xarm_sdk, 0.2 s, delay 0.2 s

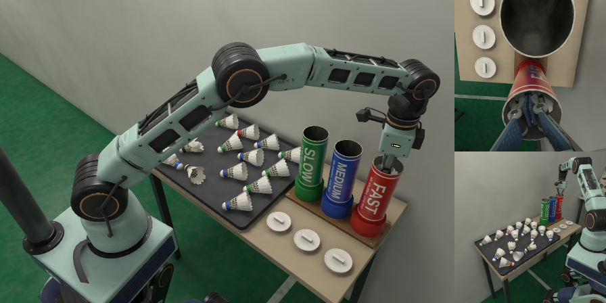R 482 -458 193, 0 0 -100, 99 17 0, 0. Camera -214 -517 845, 60 46 -66, 56 -82 -6
arm.set_servo_cartesian([482.1, -458.3, 193.3, -179.9, 0.0, 99.9])
arm.set_gripper_position(0)

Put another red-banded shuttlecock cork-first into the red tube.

arm.set_servo_cartesian([482.4, -461.6, 193.3, -179.9, 0.1, 99.9])
arm.set_gripper_position(8)
